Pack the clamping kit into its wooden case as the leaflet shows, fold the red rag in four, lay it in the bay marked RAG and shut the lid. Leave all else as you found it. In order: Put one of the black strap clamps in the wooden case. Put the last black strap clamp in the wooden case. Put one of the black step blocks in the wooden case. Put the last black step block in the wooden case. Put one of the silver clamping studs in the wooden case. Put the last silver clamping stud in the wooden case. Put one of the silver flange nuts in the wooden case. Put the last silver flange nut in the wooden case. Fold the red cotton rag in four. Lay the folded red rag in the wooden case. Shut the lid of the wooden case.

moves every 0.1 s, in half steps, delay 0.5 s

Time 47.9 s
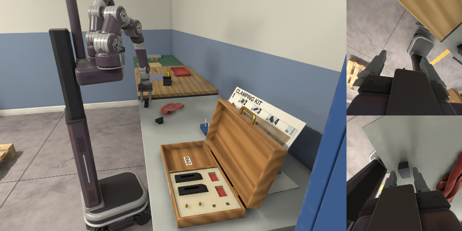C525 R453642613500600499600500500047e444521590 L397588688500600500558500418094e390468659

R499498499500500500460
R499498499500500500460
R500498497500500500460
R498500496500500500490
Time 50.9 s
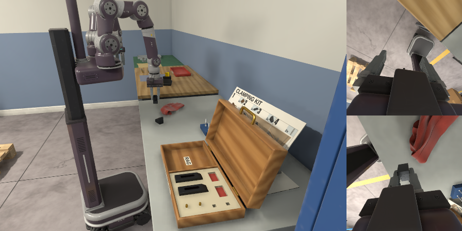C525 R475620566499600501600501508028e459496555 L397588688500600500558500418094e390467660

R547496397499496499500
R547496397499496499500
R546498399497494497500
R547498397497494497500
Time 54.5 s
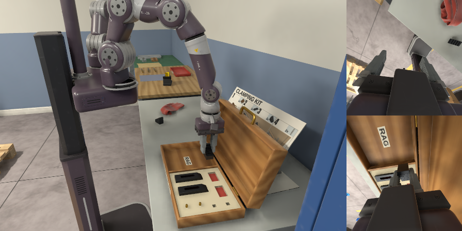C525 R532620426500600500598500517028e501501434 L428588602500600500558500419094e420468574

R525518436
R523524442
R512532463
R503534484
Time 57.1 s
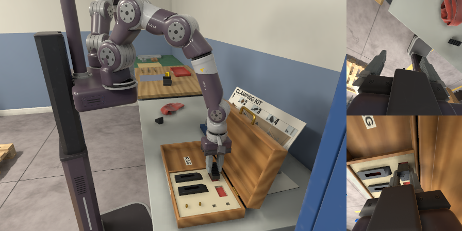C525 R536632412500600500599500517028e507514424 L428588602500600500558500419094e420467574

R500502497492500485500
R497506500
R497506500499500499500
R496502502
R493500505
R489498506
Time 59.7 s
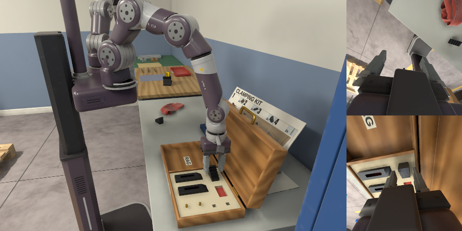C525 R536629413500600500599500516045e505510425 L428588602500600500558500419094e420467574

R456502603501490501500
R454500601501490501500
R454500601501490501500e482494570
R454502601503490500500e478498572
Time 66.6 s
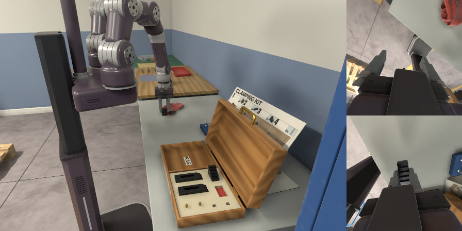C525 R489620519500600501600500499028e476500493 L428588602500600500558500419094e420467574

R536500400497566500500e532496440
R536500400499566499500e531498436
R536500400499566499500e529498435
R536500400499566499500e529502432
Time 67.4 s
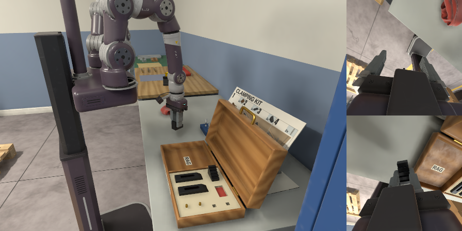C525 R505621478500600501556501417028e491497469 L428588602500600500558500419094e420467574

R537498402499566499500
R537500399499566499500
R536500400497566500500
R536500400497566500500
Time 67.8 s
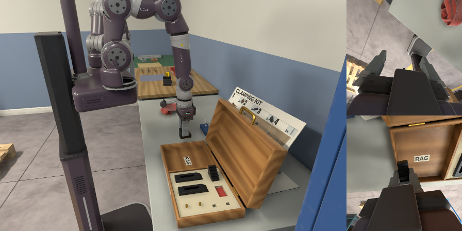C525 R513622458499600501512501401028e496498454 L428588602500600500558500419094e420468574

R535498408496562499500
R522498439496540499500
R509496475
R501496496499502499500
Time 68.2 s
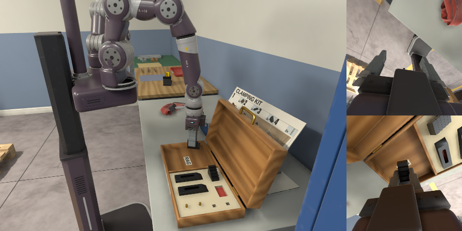C525 R521622437499600501465501406028e499500440 L428588602500600500558500419094e420468574

hold
hold
hold
hold
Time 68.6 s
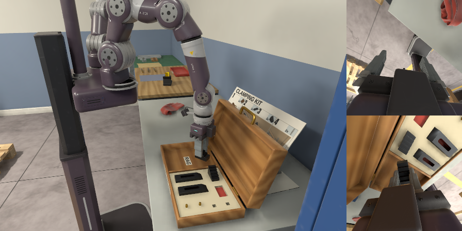C525 R526623425500600500439500420028e500502432 L428588602500600500558500419094e420468574

R497498500
hold
hold
R499496501
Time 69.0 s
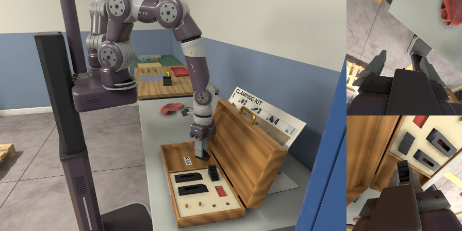C525 R526623425500600499439500420028e500502432 L428588602500600500558500419094e420468574

hold
hold
R512498460500526500500
R529500421500554500500
R537500402500564500500
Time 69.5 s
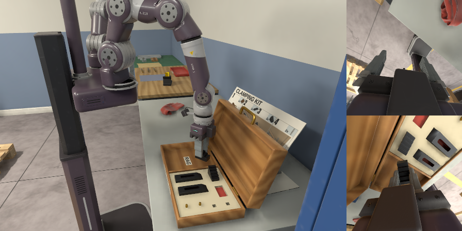C525 R526623425500600499439500420028e500502432 L428588602500600500558500419094e420468574

R537500399499566499500
R536500400499566499500
R534504409499564499500
R522522437499544499500
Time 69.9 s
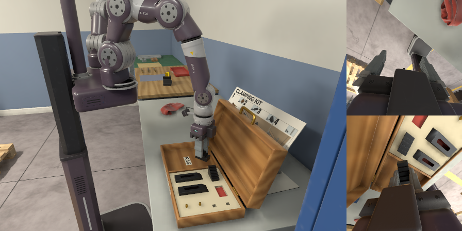C525 R528623420500600500430500428028e501504428 L428588602500600500558500419094e420468574

R511538467499522499500
R504530487499508499500
R500510497
hold
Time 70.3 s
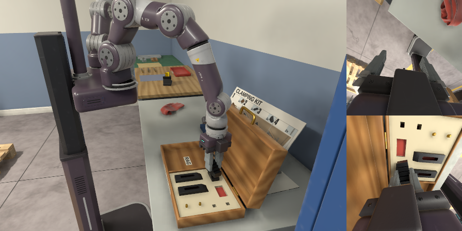C525 R536624400500600501405500468028e503510416 L428588602500600500558500419094e420468574

hold
hold
R500498500
hold
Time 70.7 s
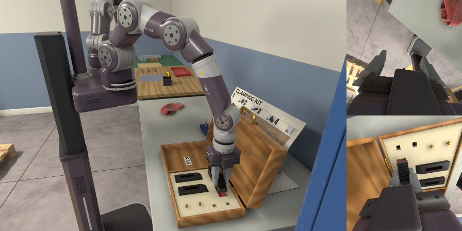C525 R539630393500600500401500483028e505516413 L428588602500600500558500419094e420468574

hold
hold
hold
R496494502
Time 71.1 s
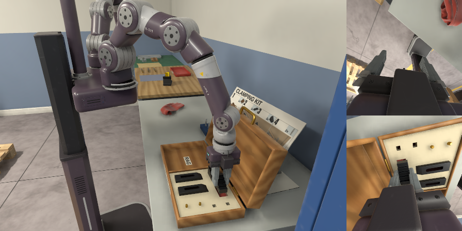C525 R538630393500600500401500483028e505516413 L428588602500600500558500419094e420468574

hold
hold
hold
R502504504500502500500
R503512508
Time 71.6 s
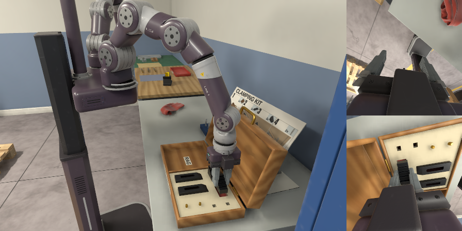C525 R539630393500600500401500483028e505516413 L428588602500600500558500419094e420468574

R502510507
R500502503
hold
hold
hold
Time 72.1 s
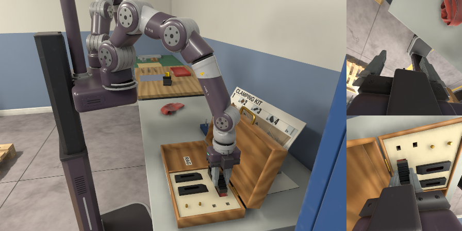C525 R539631394500600500401500484028e506518413 L428588602500600500558500419094e420468574

R503498497492500490500
R507502495488500481500
R504504498
R500506500497500494500
R497506500
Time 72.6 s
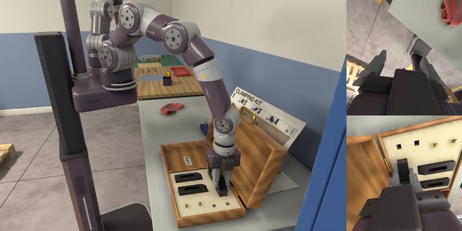C525 R539632394500600500401500484028e506518414 L428588602500600500558500419094e420468574

R494502503
R490502505
R489502506
R489502506500500503500
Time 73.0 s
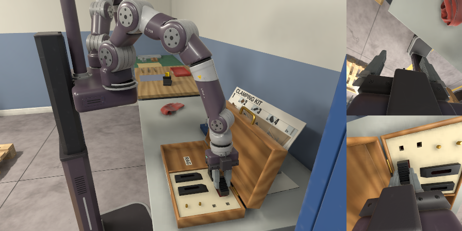C525 R540634394508600495402508484028e505518415 L428588602500600500558500419094e420468574

R490504505502500504500
R493506505508500512500
R497506503511500518500
R497508503509500514500
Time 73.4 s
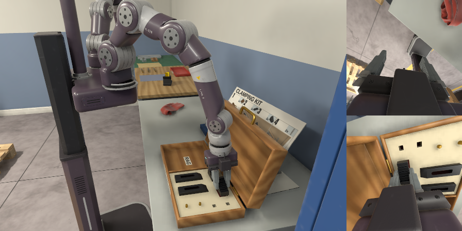C525 R540634394510599494402509484028e504518415 L428588602500600500558500419094e420468574

R499506501
hold
hold
hold
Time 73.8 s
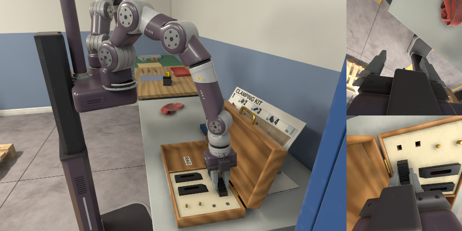C525 R539635394504600497401503484028e506520414 L428588602500600500558500419094e420468574

R499502501500500500517
R499494501
R499474501
R499450504
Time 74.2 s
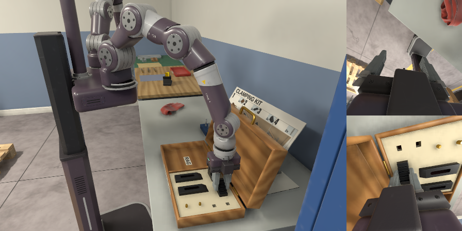C525 R539636394500600500401500484028e507521413 L427588602500600500558500419094e420468574

R496442523
R491446546499500501500
R487464577496500502500e490456553
R485482600494500500500e492468568
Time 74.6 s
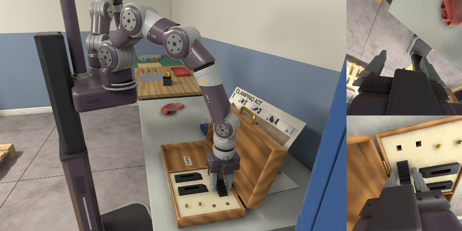C525 R540635394500600500401500484045e506519414 L428588602500600500558500419094e420468574

R483492611494500500500
R483494611494498500500
R482494610496498499500
R482494610496500499500
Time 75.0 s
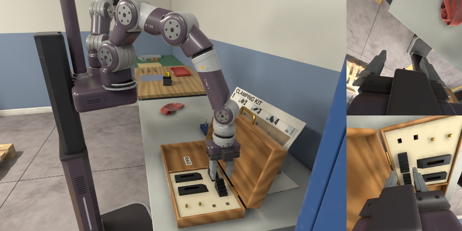C525 R539624401501600498401500484045e504509421 L428588602500600500558500419094e420468574

R482494610496500499500
R483494611496498499500
R483494611496498499500
R482496613496500499500
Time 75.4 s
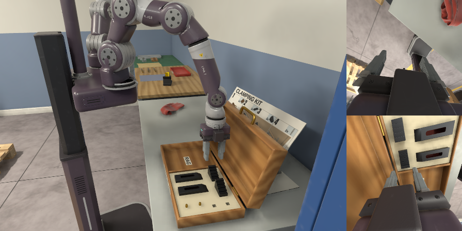C525 R535623424501600493401500483045e503504437 L428588602500600500558500419094e420467574

R483496611497500500500
R486496608497500500500
R498496606496498499500
R511496607494498500500
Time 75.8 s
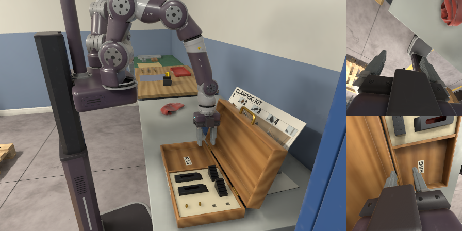C525 R532621447502599489402500483045e500503453 L428588602500600500558500419094e420467574

R527496605494500500500
R539498600493500499500
R545498600494500497500
R548498600496500499500
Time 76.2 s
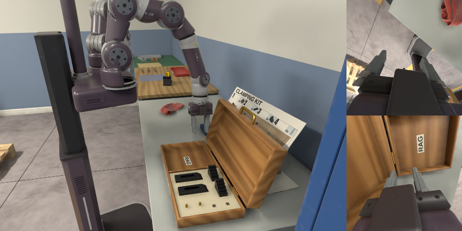C525 R529621470503599485402500483045e497504468 L428588602500600500558500419094e420467574

R548498600497500500500
R546498593499500499500e524546557
R530500559e517526537
R512500522e511506518 Le500500503
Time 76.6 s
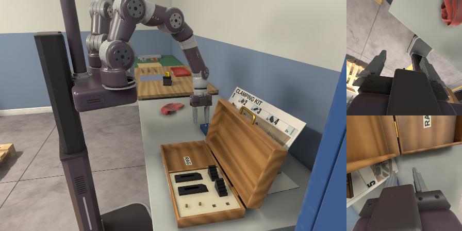C525 R535620492503598479402500482045e499511482 L428588602500600500558500419094e420467574

hold
hold
hold
hold
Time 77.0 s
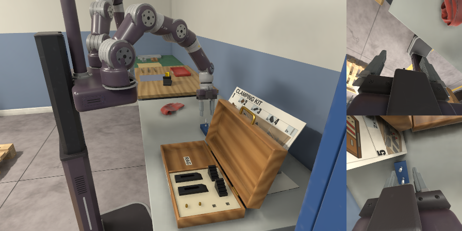C525 R545619512504597476402499483045e503519492 L428588603500600500558500419094e420467574

hold
hold
R498500496
R500500494
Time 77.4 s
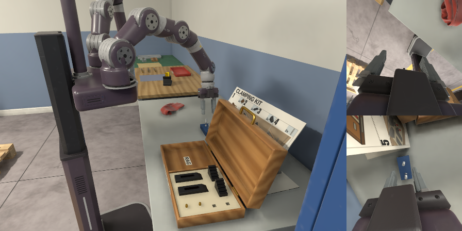C525 R545619513504597476402500482045e504519493 L427588602500600500558500419094e420467574

hold
hold
hold
R502534489500500500487e514520505 Le500500500
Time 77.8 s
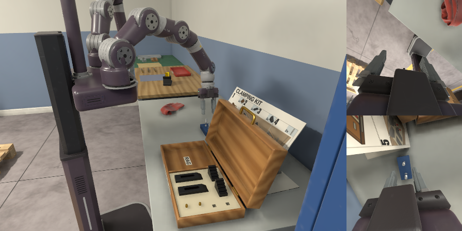C525 R546620513504597476402500482045e504519493 L428588603500600500558500419094e420467574

R506566478
R504574477500502500500
R503558481
R501534487
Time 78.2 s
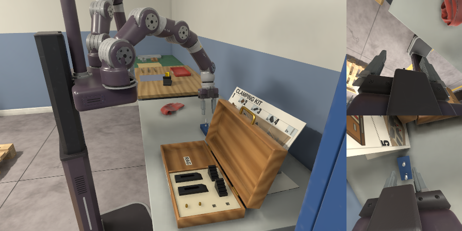C525 R546620513504597476402500482045e504519492 L428588602500600500558500419094e420467574

R500512494
hold
hold
hold
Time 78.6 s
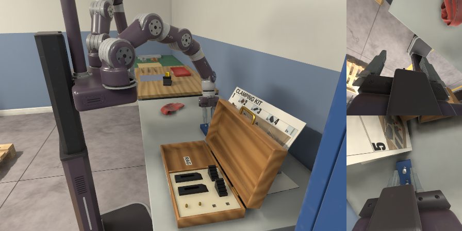C525 R547633509503597476401499483032e508529493 L428588602500600500558500419094e420467574

R500498497500500500468
hold
hold
hold
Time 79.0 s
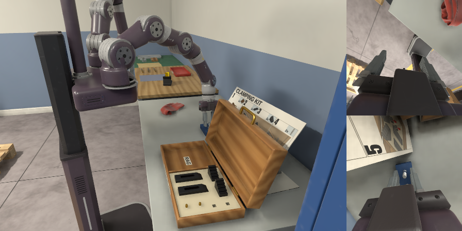C525 R547635509504597476401500483032e508530492 L427588602500600500558500419094e420467574

hold
hold
R499472499
R500444500
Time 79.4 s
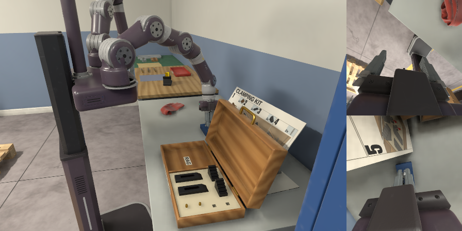C525 R547635509504597476401500483008e508530492 L427588602500600500558500419094e420467574

R497418506
R493408507500498500500
R487414488500490500500
R482430457499480501500
R475450423499472501500
R470462405499468501500
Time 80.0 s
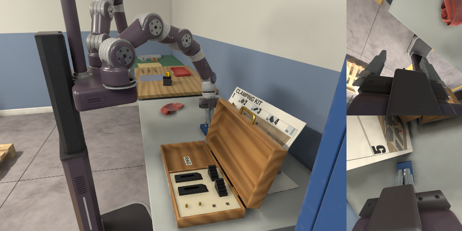C525 R547628509504597476401500483008e506522492 L428588602500600500558500419094e420467574

R468468395499464501500
R466468394499464501500
R472472394499464501500
R482476392499464501500
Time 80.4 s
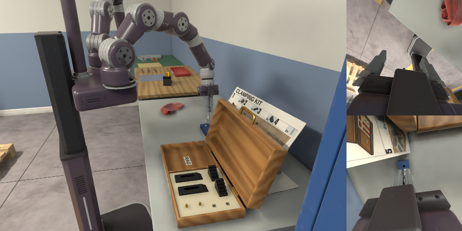C525 R543611502508597477405501470008e502505486 L427588603500600500558500419094e420467574

R493480391500470503500
R502484391500476503500
R511488389500478503500
R518492387500478503500
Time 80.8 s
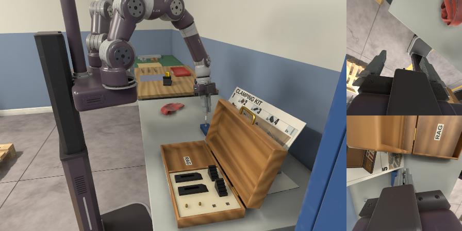C525 R538605484513597480414501450008e496493473 L427588602500600500558500419094e420467574

R523494388500480503500
R523494388500480503500
R523494388500480503500
R521494387501478501500
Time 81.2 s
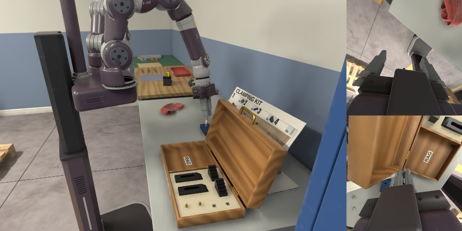C525 R537602462515597484426500433008e495487459 L427588602500600500558500419094e420467574

R520494389501478501500
R520496389500478500500
R514504394500478500500
R508512402500476500500
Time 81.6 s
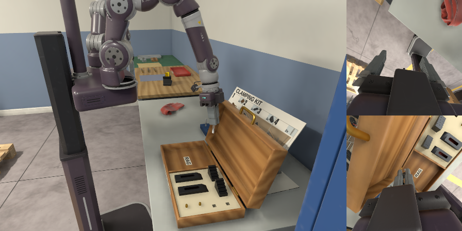C525 R542601439515598488437500422008e500484445 L428588602500600500558500419094e420467574

R501520412499470499500
R496524424498464496500
R491528430500460494500
R488532433500460494500
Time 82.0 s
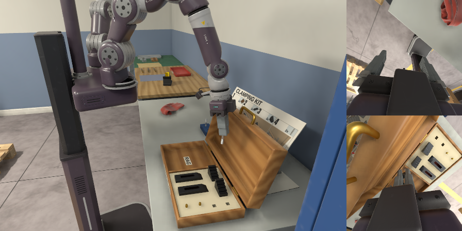C525 R547601414516598492452501412008e504485430 L428588602500600500558500419094e420467574

R487538431498462493500
R487538434497462494500
R485538436498462496500
R487538440498464496500
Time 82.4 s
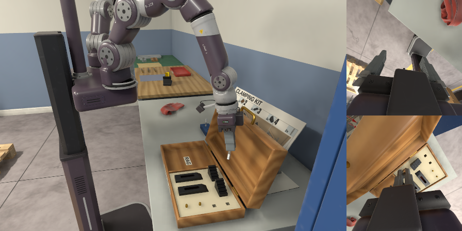C525 R547606398519598496475501403008e504491417 L428588602500600500558500419094e420467574

R489548458498474496500
R493554478498488496500
R497536492499496499500
R497514500
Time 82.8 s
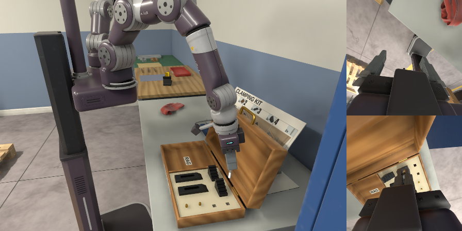C525 R545613386522597501500501400008e501501407 L428588602500600500558500419094e420467574

hold
hold
hold
R500498500
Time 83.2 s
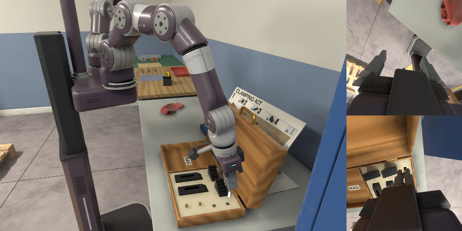C525 R543623378524597504516500401008e501511401 L428588602500600500558500419094e420467574

R500500500500500497500
R497504503495500490500
R495508506489500485500
R492510506486500482500
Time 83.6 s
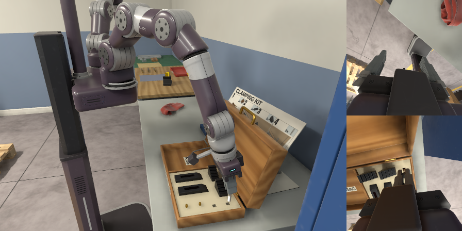C525 R543624378524597504516500401008e501511401 L428588602500600500558500419094e420467574

R490512508486500482500
R493512505
R494512503
R496508502
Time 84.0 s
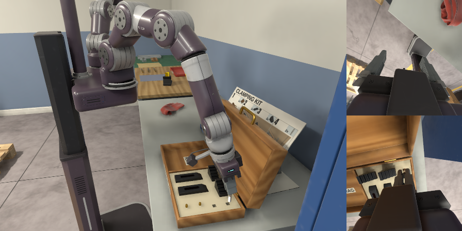C525 R543625378529596501516496401008e499512402 L428588602500600500558500419094e420467574

R494502503
R494500503501500501500
R496500502504500504500
R503502500512500516500
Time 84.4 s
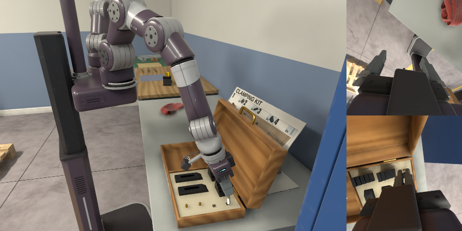C525 R542628379536593495516489402008e494517407 L427588602500600500558500419094e420467574

R506504497518500525500
R503504497512500519500
R500502500
hold
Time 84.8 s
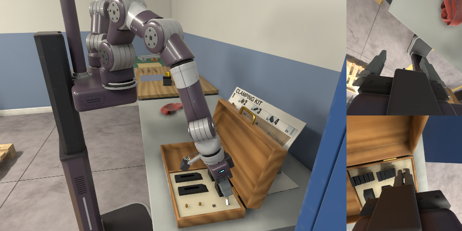C525 R541629379535593496516490402008e494517406 L428588602500600500558500419094e420467574

hold
hold
hold
R499506501
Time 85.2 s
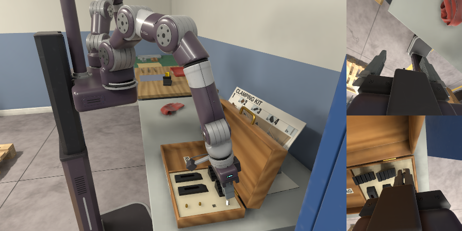C525 R542630379524597504516500401008e502515400 L428587602500600500558500419094e420467574

R499516501
R500520500
R500518500
R500510500
